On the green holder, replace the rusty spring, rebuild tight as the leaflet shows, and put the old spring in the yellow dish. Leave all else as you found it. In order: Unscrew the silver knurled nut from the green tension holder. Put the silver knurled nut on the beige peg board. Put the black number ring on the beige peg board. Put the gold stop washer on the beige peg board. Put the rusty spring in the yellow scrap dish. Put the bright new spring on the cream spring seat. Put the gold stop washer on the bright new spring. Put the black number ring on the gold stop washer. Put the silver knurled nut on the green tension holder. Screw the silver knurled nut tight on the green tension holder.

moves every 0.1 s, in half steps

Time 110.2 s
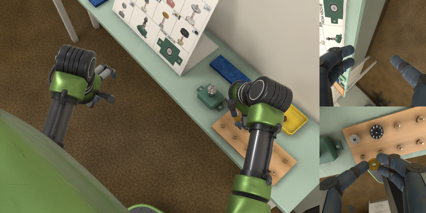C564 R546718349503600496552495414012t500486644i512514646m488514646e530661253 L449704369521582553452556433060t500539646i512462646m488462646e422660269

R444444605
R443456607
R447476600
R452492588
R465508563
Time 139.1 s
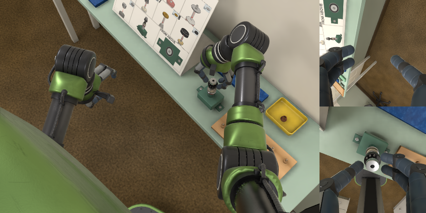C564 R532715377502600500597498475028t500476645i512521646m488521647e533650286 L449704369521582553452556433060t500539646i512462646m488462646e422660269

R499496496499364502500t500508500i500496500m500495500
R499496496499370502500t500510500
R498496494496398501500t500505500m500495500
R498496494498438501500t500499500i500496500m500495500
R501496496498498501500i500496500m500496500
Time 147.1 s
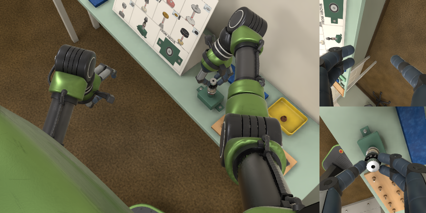C564 R531715377500600501592499540017t500482646i512516647m488516647e535640298 L449704369521582553452556433060t500539646i512462646m488462646e422660269

R498496494498456501500t500502499i500499499m500499499
Rt500507497i500496498m500496498
Rt500512495i500492497m500492497
R501498498t500515493i500488495m500488495
Rm500489496
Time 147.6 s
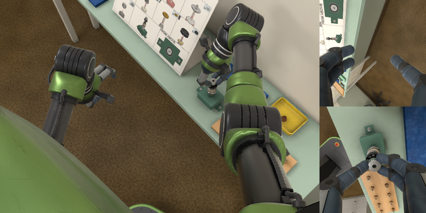C564 R531715377500600500586500550010t500486644i512514645m488514645e534637302 L449704369521582553452556433060t500539646i512462646m488462646e422660269

Rt500514494i500488496m500489496
Ri500489496
R501498498500524500500
R502498499500562500500
R502498499500600500500
R502498499500624500500
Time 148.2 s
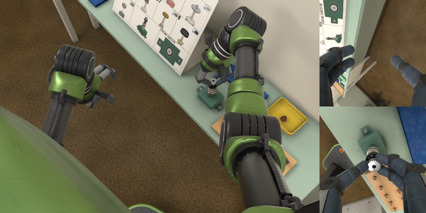C564 R531715377501600500597499524010t500486644i512513645m488513646e535641297 L449704369521582553452556433060t500539646i512462646m488462646e422660269

R502498499502636499500
R502496499502640501500
R504496499502640501500
R504496499502640501500
R504496499504638499500
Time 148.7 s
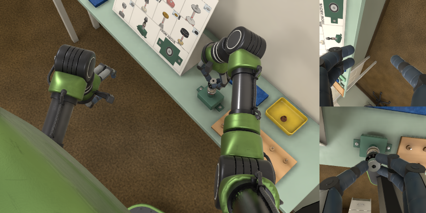C564 R531715377501600498572498431010t500486644i512513645m488513646e531653280 L449704369521582553452556433060t500539646i512462646m488462646e422660269

R504496499504632499500
R502496499504604499500t500507497i500495498m500495498
R502496499504564499500t500499500i500500501m500499500
R501496498504506499500t500499500i500502500m500501500
R501498498502448499500t500498500i500503500m500502500
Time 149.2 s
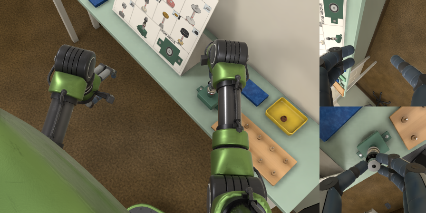C564 R532715377500600499516499401013t500484645i512514646m488515646e528656274 L449704369521582553452556433060t500539646i512462646m488462646e422660269

R501500496500402500500t500497500i500503500m500503500
R499500496500376500500t500495500i500505500m500506500
R497500497501364502500t500494500i500505500
R497498497501360502500t500495500i500504500m500504500
R497498497501358502500t500498501i500503501
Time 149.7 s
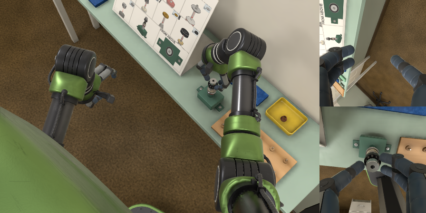C564 R532715377502600500584498447026t500477645i512520646m488520646e532651282 L449704369521582553452556433060t500539646i512462646m488462646e422660269

R499496496499360502500
R499496496499364502500t500507500i500496500m500496500
R501496496496370501500t500510500i500495500
R498498494496396501500t500505500i500495500
Rt500499500i500495500m500496500
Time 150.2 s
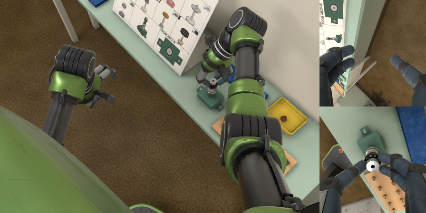C564 R531715377501600500592499540018t500482646i512517647m488518646e535639300 L449704369521582553452556433060t500539646i512462646m488462646e422660269

R501498496498498501500i500495500m500496501
R501498498500556500500m500496501
R501498498500600500500t500503499i500499499m500500499
R499498496502624499500t500509497i500496498m500497498
R499498496502634499500t500515494i500492496m500492496
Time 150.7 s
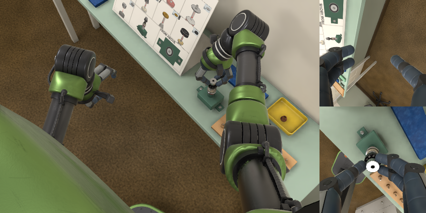C564 R532715377501600499600499504014t500483645i512513646m488514646e535644294 L449704369521582553452556433060t500539646i512462646m488462646e422660269

R499498498502638499500t500517493i500488495m500490496
R502498499502640501500
R502496499502640501500
R502496499504636501500
R502496499504630499500
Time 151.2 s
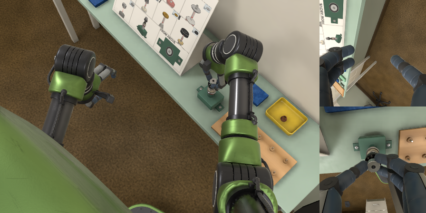C564 R532715377500600498556498417010t500485644i512512645m488513645e530654278 L449704369521582553452556433060t500539646i512462646m488462646e422660269

R502496499504602499500t500507497i500495498m500495498
R499496498504564499500t500499500i500501500m500499500
R499496498504506499500t500498500i500502500m500501500
R499498498502448499500t500498500i500502500m500503500
R499498498500402500500t500497500i500503500m500504500
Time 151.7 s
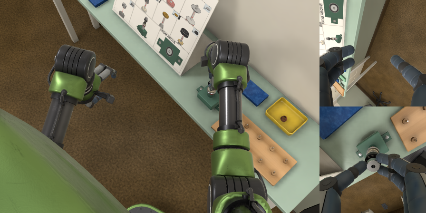C564 R532715377500600499524499403015t500482645i512514646m488514645e528656274 L449704369521582553452556433060t500539646i512462646m488462646e422660269

R499498498500376500500t500497500i500503500m500504500
R498498499501364502500t500497500i500503500
R499498498501360502500t500499500i500504500m500503500
R499498496501358502500t500499501i500504501m500503501
R499496496499360502500t500499501i500504501m500503501
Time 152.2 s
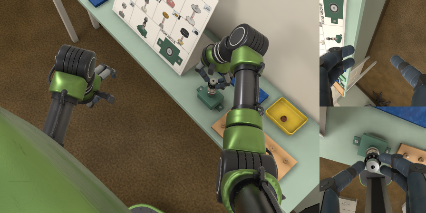C564 R532715377502600500594499465023t500479645i512519646m488519646e533649286 L449704369521582553452556433060t500539646i512462646m488462646e422660269

R498496494499364502500t500503501i500496501m500497501
R499496496498370501500t500505500i500495500
R498498494498396501500t500505500i500494500m500495500
R496496495498438501500t500505500i500495500m500495500
R498496494498474501500t500502499i500498499m500498499
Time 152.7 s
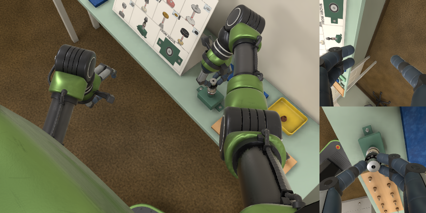C564 R531715377501600501588499547015t500483646i512515647m488515647e534638301 L449704369521582553452556433060t500539646i512462646m488462646e422660269

Rt500507497i500495498m500495498
Rt500512494i500490495m500491496
Rt500514494i500488495m500489496
R501498498500506500500t500514494i500486495m500489496
R501496498500542500500
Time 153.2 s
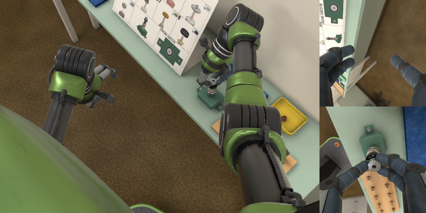C564 R531715377501600500587500549010t500486644i512513646m488513646e534637302 L449704369521582553452556433060t500539646i512462646m488462646e422660269

R502496499500582500500
R502496499500616500500t500514494i500488495
R502496499502630499500
R504496499502638501500
R504498499502640501500
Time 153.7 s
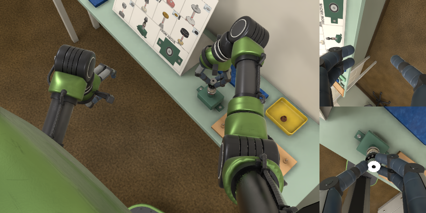C564 R531715377501600499597498475010t500485644i512512646m488513646e534648288 L449704369521582553452556433060t500539646i512462646m488462646e422660269

R504498499502640501500
R503498497502638499500
R503498497504632499500
R504498499504620499500t500511496i500492497m500493498
R502496499504584499500t500504499i500497499m500498499
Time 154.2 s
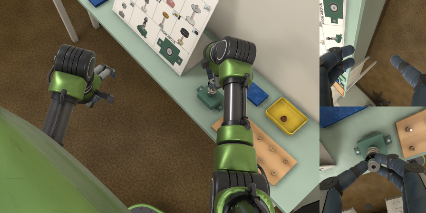C564 R532715377500600498532498405010t500485644i512512646m488513646e529655275 L449704369521582553452556433060t500539646i512462646m488462646e422660269

R502498499504540499500t500499500i500501500m500501500
R501498498502476499500t500498500i500502500m500502500
R501498496500422500500t500497500i500503500m500503500
R501498496500386500500t500496500i500504500m500504500
R498498499500368500500t500495500i500507500m500506500
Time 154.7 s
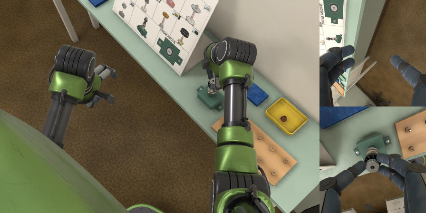C564 R532715377501600499548499412018t500480645i512516646m488516646e530655276 L449704369521582553452556433060t500539646i512462646m488462646e422660269

R498498499501362502500t500494500
R496496499501360502500t500497500
R498496499501360504500t500500501
R497496497499360502500t500503500i500496500m500497500
R499496496499366502500t500510500
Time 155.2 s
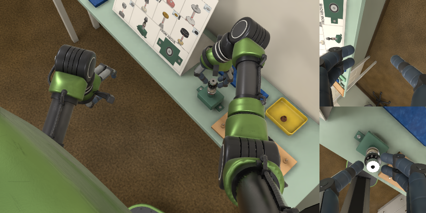C564 R532715377501600500600499496026t500477645i512520646m488520646e534646292 L449704369521582553452556433060t500539646i512462646m488462646e422660269

R499496496498380501500t500505500m500496500
R499496496498418501500t500505500i500496500m500496500
R501496496498466501500t500499500i500496500
R501498496498528501500i500496500m500496500
R501498496500580500500t500502499i500500499m500501500
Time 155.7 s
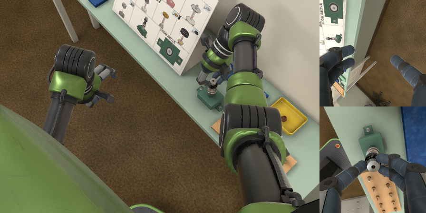C564 R531715377500600500590500544016t500482646i512514646m488515646e535638301 L449704369521582553452556433060t500539646i512462646m488462646e422660269

R501498498500616500500t500510497i500496498m500496498
R501498498500630500500t500516494i500492497m500491497
R500498500500636500500t500517493i500489496m500489496
R502498499502638499500
R502498501504640499500t500516493
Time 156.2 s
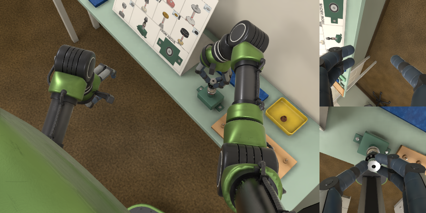C564 R531715377501600498589498455010t500485645i512512645m488513645e533650285 L449704369521582553452556433060t500539646i512462646m488462646e422660269

R504498499504638499500
R504496499504632499500
R504496499504620499500t500512495i500492497m500493497
R504496499504582499500t500504498i500498499m500498499
R501496498504538499500t500499500i500501500m500501500
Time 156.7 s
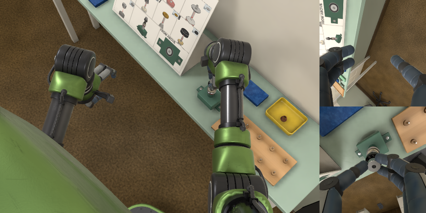C564 R532715377500600499519499402011t500485645i512512645m488514645e528655274 L449704369521582553452556433060t500539646i512462646m488462646e422660269

R501498498502474499500t500498500i500502500m500502500
R501498496500422500500t500497500i500503500m500503500
R499498496500386500500t500496500i500504500m500504500
R498498499500368500500t500495500i500506500m500505500
R498498499502362501500i500506501m500504501
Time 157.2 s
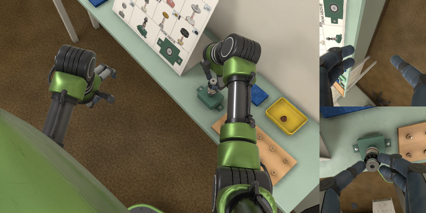C564 R532715377501600499564498423021t500479645i512517645m488518646e531654278 L449704369521582553452556433060t500539646i512462646m488462646e422660269

R498498499501360502500m500503501
R497498497501360504500
R497496497499360502500t500503500i500497500m500497500
R499496496499366502500t500510500i500496500m500495500
R499496496496380501500i500496500
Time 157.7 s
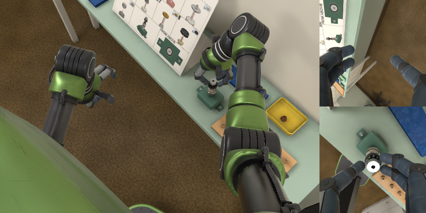C564 R531716377501600501599499516021t500480645i512519646m488518646e535643295 L449704369521582553452556433060t500539646i512462646m488462646e422660269

R498496494496418501500t500504500i500496500m500495500
R500496494498458501500t500498500i500496500m500496500
Ri500496500m500501500
Rt500507498i500497499m500496499
Rt500513496i500495498m500492497
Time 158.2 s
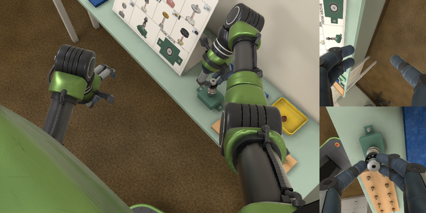C564 R531715377500600500587500550015t500483645i512514646m488516647e535637302 L449704369521582553452556433060t500539646i512462646m488462646e422660269

hold
Rt500507497m500495498
R502498499500506500500t500509496i500493497m500493497
R502498499500540500500t500510496i500492497
R502498499500582500500t500511496m500492497
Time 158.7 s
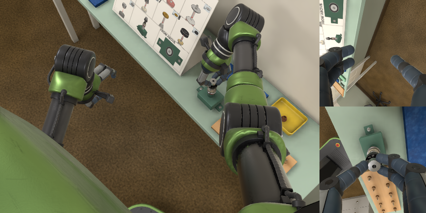C564 R531715377500600500590500545011t500485645i512513646m488514646e535638302 L449704369521582553452556433060t500539646i512462646m488462646e422660269

R502498499500616500500t500513495i500492497m500491497
R502498499502632499500t500515494i500491496m500490496
R501498498502638499500t500516493i500490496m500489496
R501498498502640499500
R503498497502640501500
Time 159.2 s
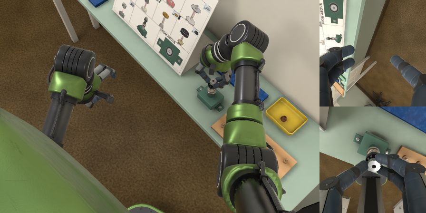C564 R531715377501600499590498456010t500485645i512512645m488513646e533650285 L449704369521582553452556433060t500539646i512462646m488462646e422660269

R503498497502640501500t500516493
R503498497504634499500
R503498497504622499500t500512495i500494498m500492497
R501496498504584499500t500504498i500498499m500497499
R501496498504538499500t500499500i500501500m500501500
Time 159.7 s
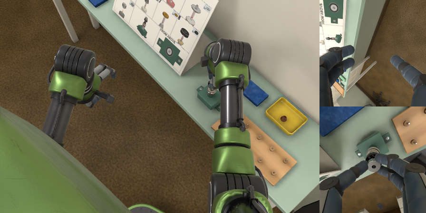C564 R532715377500600499520499402011t500485645i512512645m488513646e528656274 L449704369521582553452556433060t500539646i512462646m488462646e422660269

R501498498502476499500t500498500i500502500m500502500
R501498496500424500500t500497500i500503500m500503500
R499498496500386500500t500497500i500504500m500504500
R498498499501368502500t500495500i500506501m500506500
R498498499501362502500t500495500i500506501
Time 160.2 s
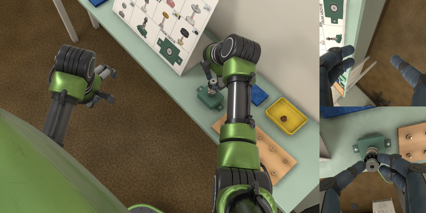C564 R532716377501600499564498424021t500479645i512517646m488518646e531654278 L449704369521582553452556433060t500539646i512462646m488462646e422660269

R498498501501360502500t500497501
R499498498499360502500t500499500
R499496496499360502500t500504500i500496500m500497500
R499496496499366502500t500507500m500496500
R498496494499380502500t500505500
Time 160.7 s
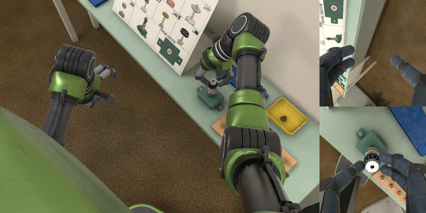C564 R532716377501600501599499516022t500480645i512518646m488519646e535643295 L449704369521582553452556433060t500539646i512462646m488462646e422660269

R498496494499418502500t500505500i500496500m500496500
R498496494498466501500t500499500i500496500m500496500
R501498496498528499500t500499500m500496500
R501498498499580498500t500504499i500499500m500499500
R501498498500616500500t500510497i500495498m500496498
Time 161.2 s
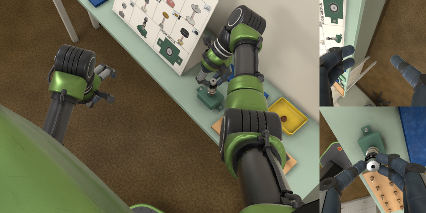C564 R531715377501600500595499531015t500482646i512514646m488514646e535640299 L449704369521582553452556433060t500539646i512462646m488462646e422660269

R501498496501630502500t500514495i500492497m500493497
R502498499502636501500t500516493i500490496m500491496
R502498499502638499500t500516493i500489496m500491497
R502498499502640499500
R504498499502638499500
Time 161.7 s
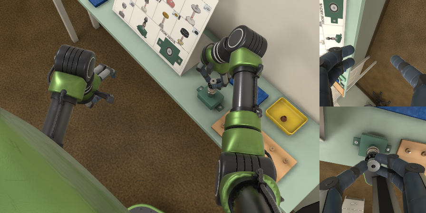C564 R531716377501600498578498438010t500485645i512512646m488512645e532652282 L449704369521582553452556433060t500539646i512462646m488462646e422660269

R504496501504632499500
R504496501504620499500t500512495i500492497m500494498
R504496501506584498500t500504498i500498499m500498499
R504498499504538499500t500499500i500501500m500501500
R504498499501474498500t500498500i500502500m500502500
